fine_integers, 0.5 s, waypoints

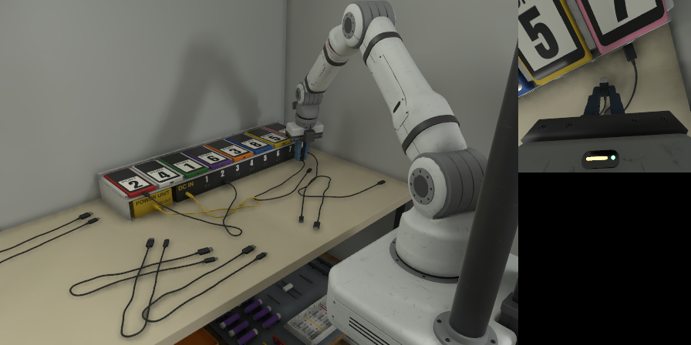R 669 -253 35, 16 -6 -99, -32 -95 0, 15. Base. Camera -250 708 600, 69 -58 -43, -65 -76 0
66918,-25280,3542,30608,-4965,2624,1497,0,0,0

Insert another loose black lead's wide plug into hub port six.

68541,-25978,3261,31305,-65,2698,0,0,0,0
